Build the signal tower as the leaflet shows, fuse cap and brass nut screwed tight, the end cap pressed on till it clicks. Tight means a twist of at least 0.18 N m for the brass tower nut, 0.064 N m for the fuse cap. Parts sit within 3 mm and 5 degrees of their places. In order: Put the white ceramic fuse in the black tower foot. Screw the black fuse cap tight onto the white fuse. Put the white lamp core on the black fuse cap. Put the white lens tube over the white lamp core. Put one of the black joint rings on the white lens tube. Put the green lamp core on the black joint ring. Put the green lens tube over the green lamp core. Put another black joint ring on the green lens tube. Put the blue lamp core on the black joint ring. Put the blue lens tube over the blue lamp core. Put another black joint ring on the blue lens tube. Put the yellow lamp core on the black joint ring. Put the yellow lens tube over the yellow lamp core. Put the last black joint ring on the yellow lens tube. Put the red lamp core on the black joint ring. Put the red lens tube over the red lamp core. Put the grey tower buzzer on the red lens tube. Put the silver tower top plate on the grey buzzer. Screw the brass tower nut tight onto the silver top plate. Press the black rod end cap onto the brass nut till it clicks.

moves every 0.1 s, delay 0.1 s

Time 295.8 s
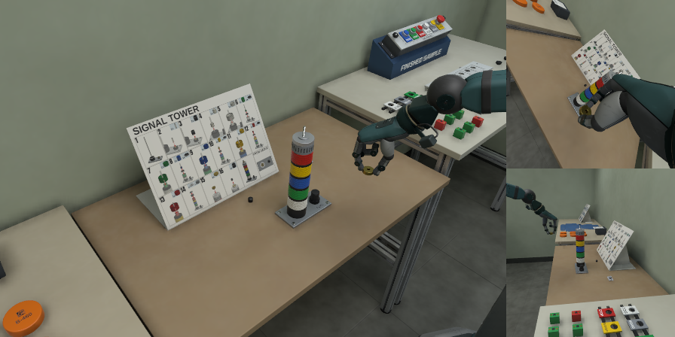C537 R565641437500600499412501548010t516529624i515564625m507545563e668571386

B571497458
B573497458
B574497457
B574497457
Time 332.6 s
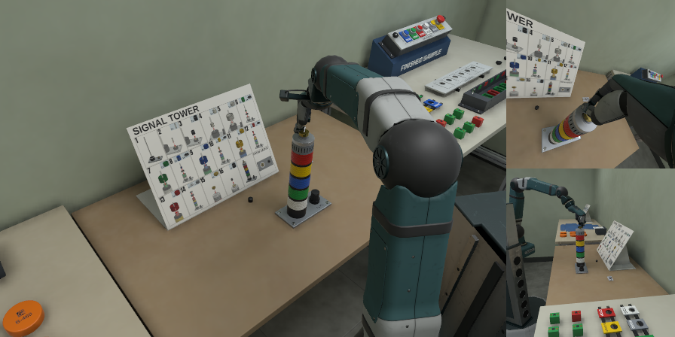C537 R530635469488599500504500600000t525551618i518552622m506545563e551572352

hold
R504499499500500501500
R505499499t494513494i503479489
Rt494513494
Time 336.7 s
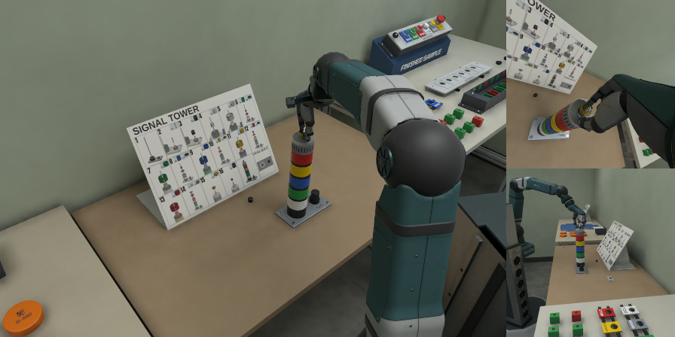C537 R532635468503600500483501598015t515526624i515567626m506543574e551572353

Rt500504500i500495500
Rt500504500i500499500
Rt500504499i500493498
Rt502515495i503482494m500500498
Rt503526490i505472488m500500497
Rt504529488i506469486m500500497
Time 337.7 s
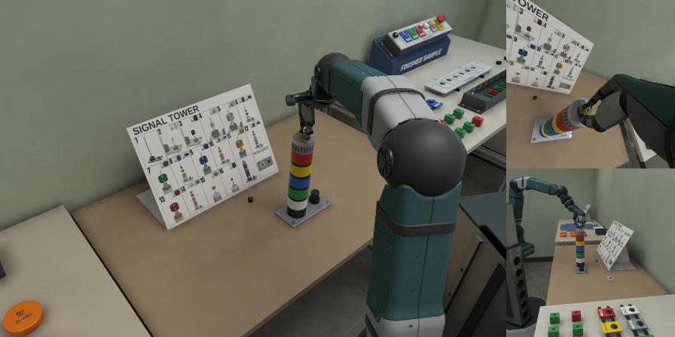C537 R533635468496600499493501600008t512531623i515563625m507543569e551572352

R502499499500513509500
R502499499501513510500t509527489m500500497
R502499499501513510500
R503500499501513509500t512527489m500500497
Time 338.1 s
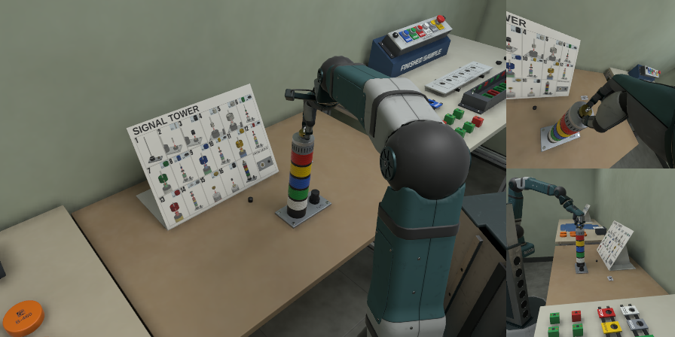C537 R532635468484599501510500600007t509532623i515563625m507543566e551572351

R503500498501511508500
R500500498501507506500
R497500499501505504500t512524490m500501499
R497500500501504503500
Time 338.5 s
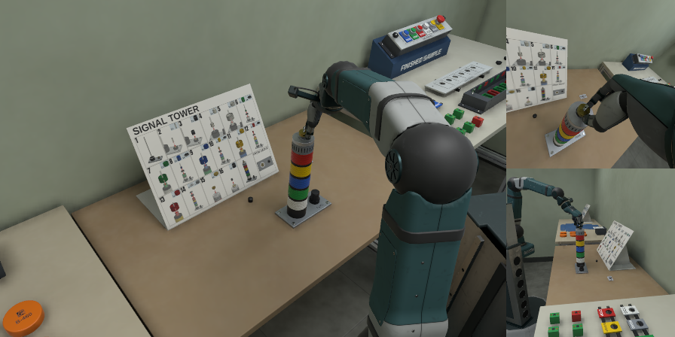C537 R534635468474596506523500597003t509534622i515562625m507543564e552572349

R497500500501504503500
R497500499500504503500t513524491
R497500499500503502500
Rt514524491m500501500
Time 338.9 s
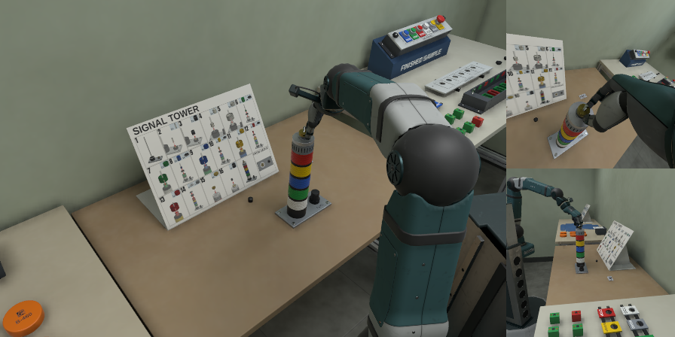C537 R534635468470595508529501596003t509535622i515562625m507544563e552571347

hold
Rt515523490
R496500500
R498500500
hold
Rt515523490i505473488
Rt506522491i505474488
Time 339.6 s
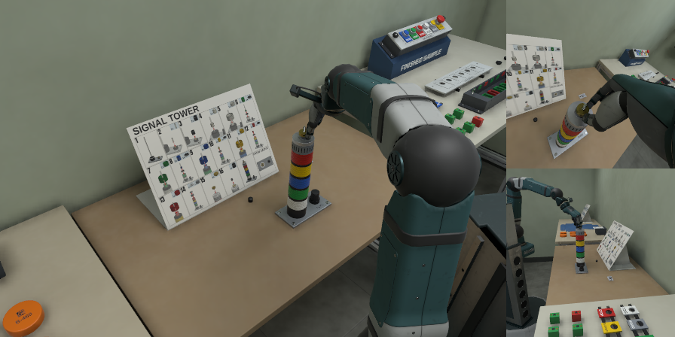C537 R535635467470595508529501596002t512536622i516560624m507545563e552571347

hold
hold
Rt505504499i502488496
Rt500485506i499503501
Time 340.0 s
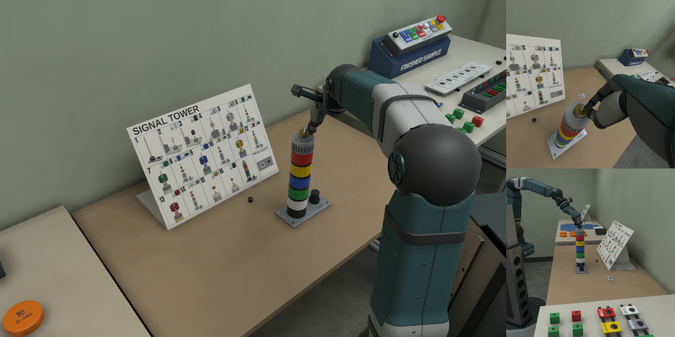C537 R535635468470595508529501596000t512552616i516556623m507545563e552571348

Rt500482506i499505501
Rt501481506i500506500
Rt503474507i500509500m500500502
Rt504469507i500510500m500498506
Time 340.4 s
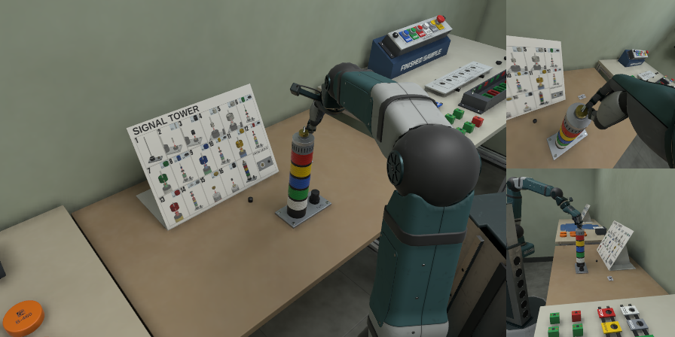C537 R534634468470595509529500596000t508548616i516563625m507545563e552571347

Rt505465508i499507501m499500506
Rt511472504m499500506
R501500500t505495501m500500506
Rt502507500m500500502
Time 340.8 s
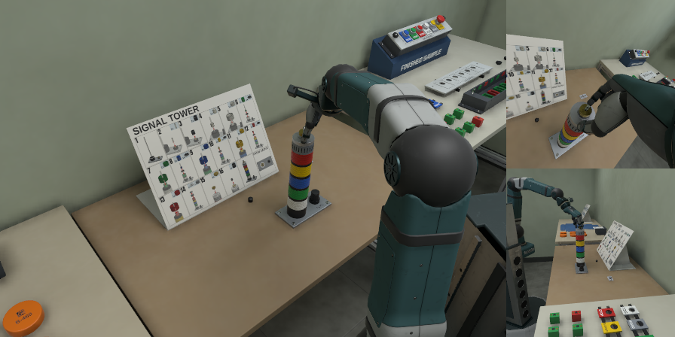C537 R533635468470595508529501596029t513515624i515571625m506545569e552571347

R500500500t499511500m500500502
Rm500500502
Rm500500502
Rm500500501
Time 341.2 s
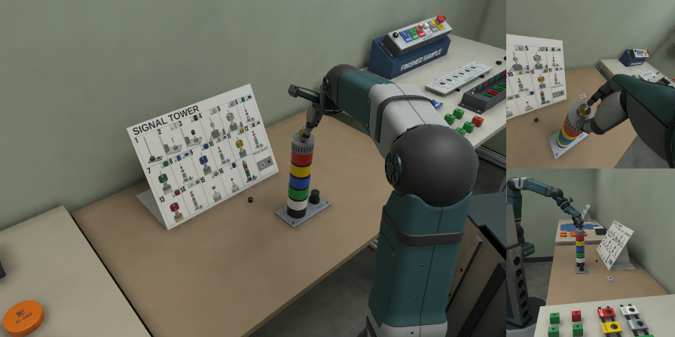C537 R533635468470595508529501596022t515521624i515571626m506544573e552571347

Rm500500501
R498500500500497498500
R497499500500493495500
R497499501500490492500
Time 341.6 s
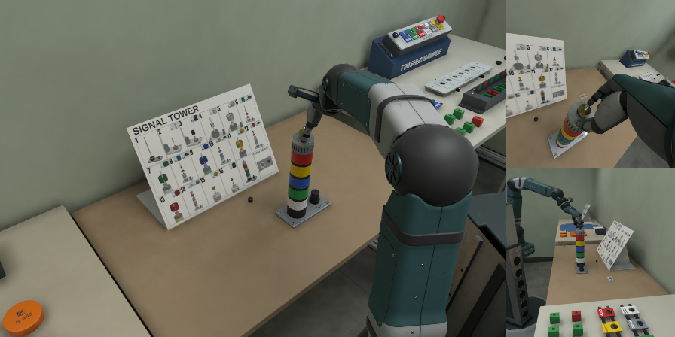C537 R533635468473596507524500597021t515522625i515571626m506544574e552571348

R497500501500488491500
R497500501500487490500
R498500500500486490500
R498500500500486490500
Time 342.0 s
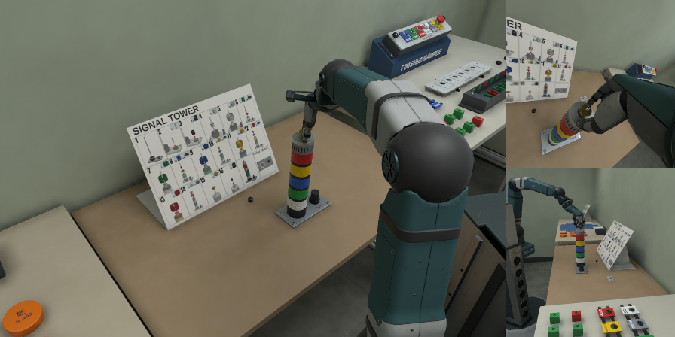C537 R533635468485599503508498600021t515522625i515571626m506544574e552572349

R497499500501487490500
R497499500501487490500
R498499500500486490500
R497500500500487490500
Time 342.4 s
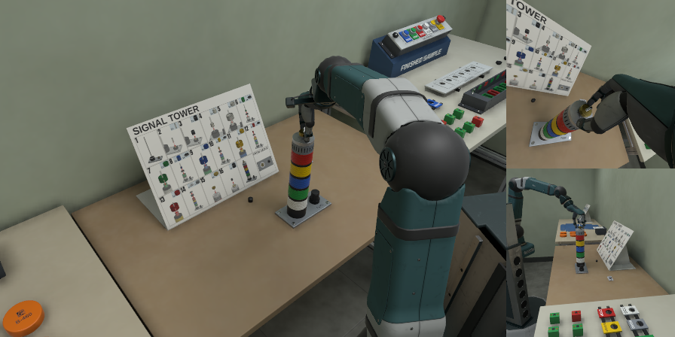C537 R532635468500600503487497599021t515522625i515571626m506544574e551572351

R497501500500487491500
R498500500500489492500
R499500500500492494500
R499500500500495496500
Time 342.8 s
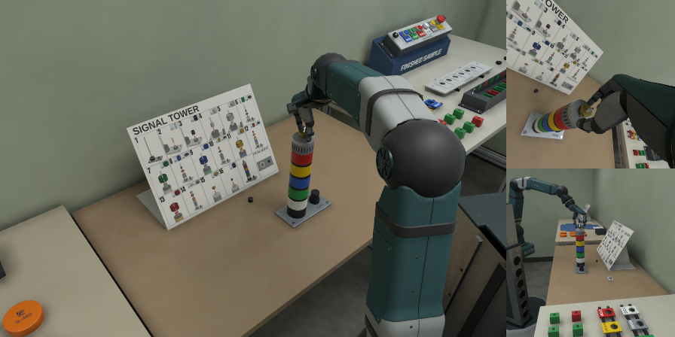C537 R532635468512599504469500595021t515522625i515571626m506544574e551572352

hold
hold
R500500500501500500500t500505500i500494500
hold
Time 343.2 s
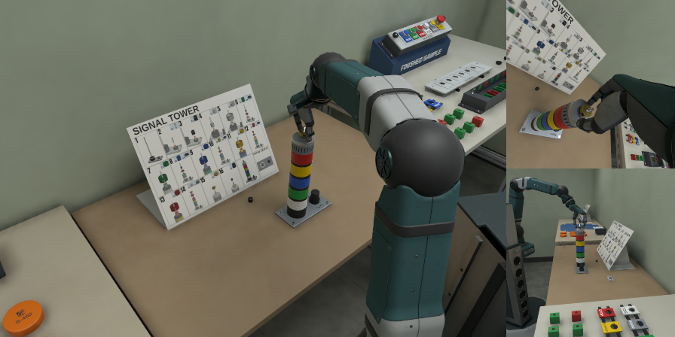C537 R532635468515599504466501594021t515522625i515571626m506544574e551572352

R500500499500500500500t500505500i500494500
Rt500505500i501494500
Rt499505500i500499500
Rt500502500
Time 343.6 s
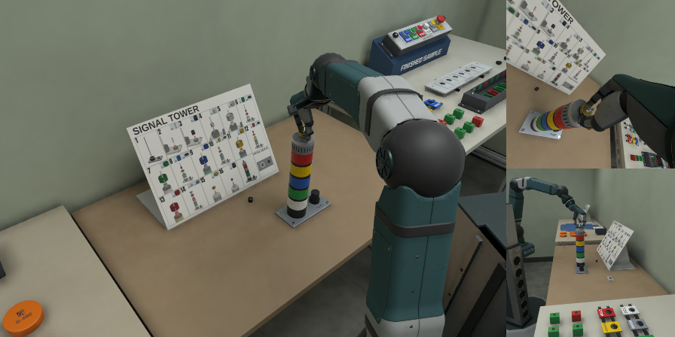C537 R532635468515599505466501594012t515529625i515567626m506544574e551572352

Rt501510497i502486496m500500499
Rt502521492i504474491m500500497
R500500500500501501500t503529488i506467486
R500500500499505504500m500500497
R501500500497510507500t503529488m500500497
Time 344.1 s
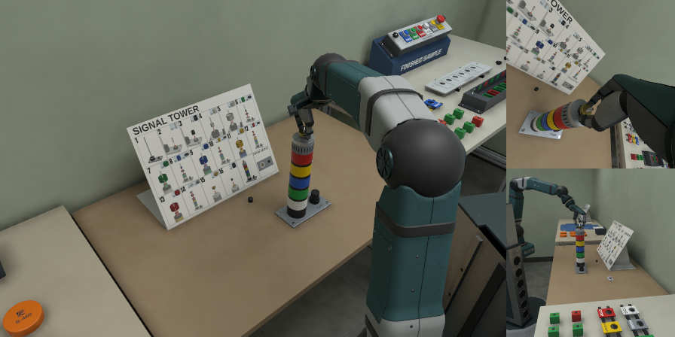C537 R532635468513599504468500595009t515530624i515564626m507544572e551572352

R501500500497513508500t504529488i506469486m500500497
R501500499498513509500m500500497
R501500499499513509500
R502500499499514509500t507528488m500500497
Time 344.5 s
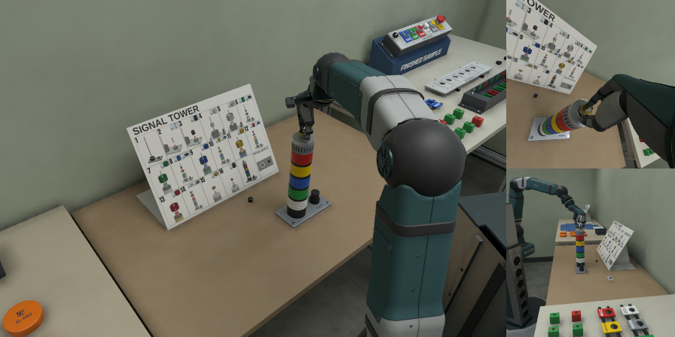C537 R532635468500600500488500599008t512531624i515564625m507544568e551572352

R502499499499514509500
R502499499499513509500
R502500499500513509500t510528489m500500497
R502500499501512509500
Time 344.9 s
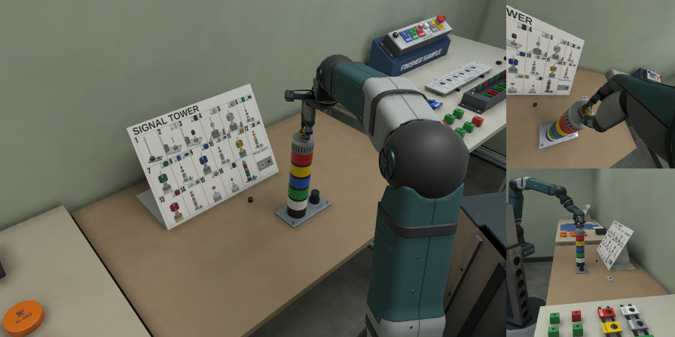C537 R532635468488599500505501600008t509532623i516564626m507544566e551572351

R502500499501508506500
Rt513528489m500501499
hold
Rt515528489
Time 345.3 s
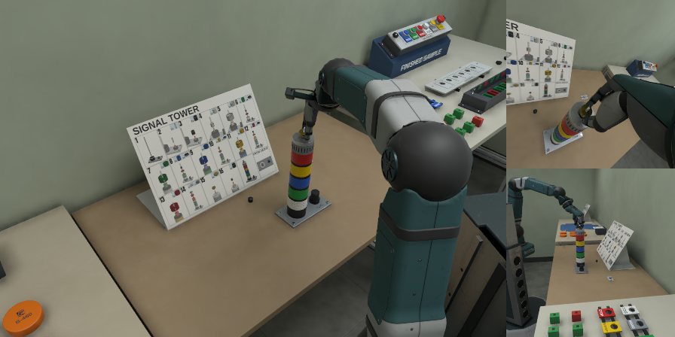C537 R532635468481598502513500599008t509532623i516564626m507545563e552572350

R500500500500500500500
hold
Rt516529489i505470487
hold
R500500500t512525491i504474490
Rt502512497i502489497
Rt495500499i500501500
Rt496498499i499503500
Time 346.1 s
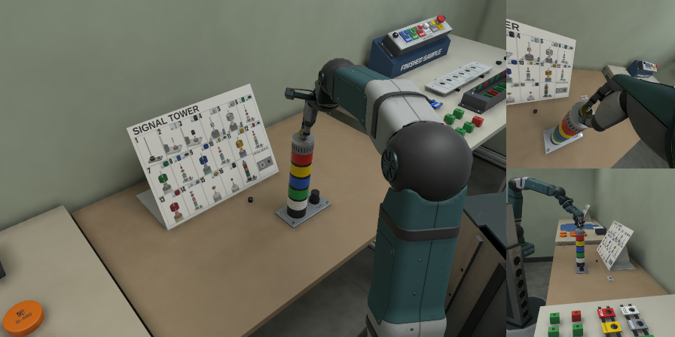C537 R532635468481598502513500599010t515530624i517564626m507545563e552572350

Rt497496499i500504499
Rt501489500i500510499m500499504
Rt503490501m500500506
Rt503494501i499505500m500500506
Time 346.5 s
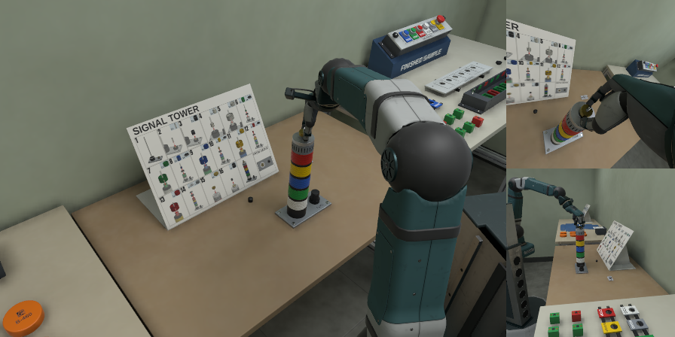C537 R532635468481598502514500599017t511525623i516569625m507545564e552572350

Rt502499500m499500506
Rt502501500m499499505
Ri500499500m500499504
hold
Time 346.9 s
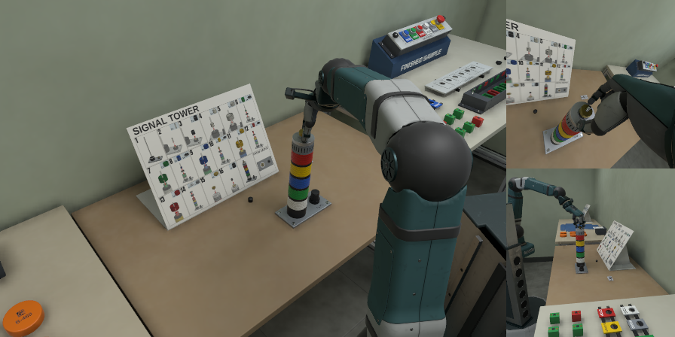C537 R532635468481598502514500599025t514520624i515575625m506544572e552572350

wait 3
R499500500
hold
hold
R500499500
R501498500
R501497500
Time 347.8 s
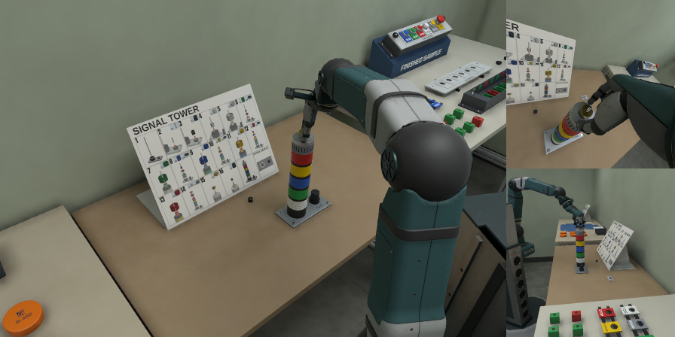C537 R532635468481598502514500599024t515520624i515574625m507544574e552572350

R501496500
R500491500499500500500
R500486501
R496485504499497498500
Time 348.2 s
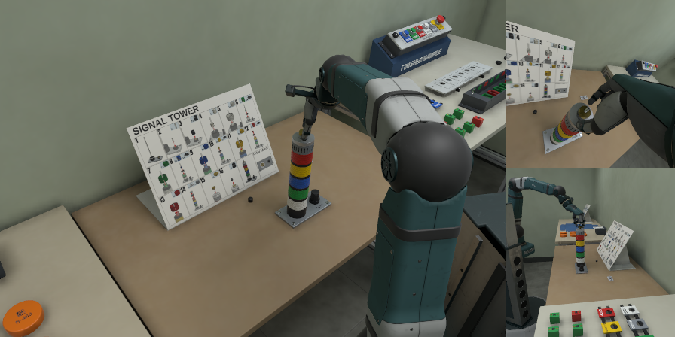C537 R532632468481598502514501599024t515520624i515574625m507544574e552572350

R490486507498494496500
R482492511497491495500
R475500512497488494500
R471512511497488495500
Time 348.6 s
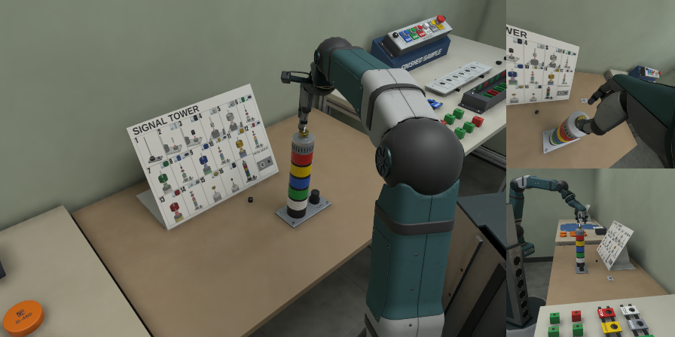C537 R527627471487599497503504600024t515520624i515574625m507544574e550574357

R469523509498489496500
R469534508500489497500
R470542508501490497500
R472547506501492498500
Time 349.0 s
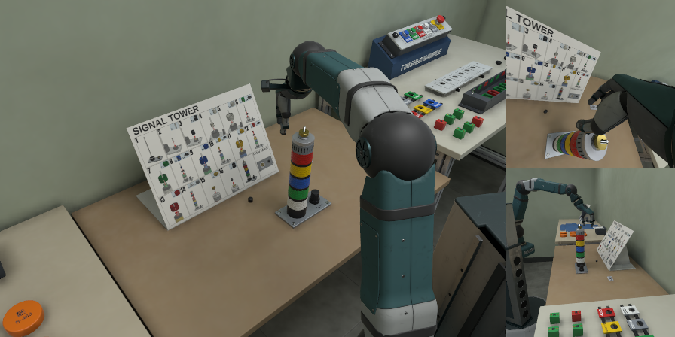C537 R517636475494600493488506599024t515520624i515574625m507544574e546576364

R475549504501493499500
R478549503502493499500
R480549505503494499500
R483550506503494499500
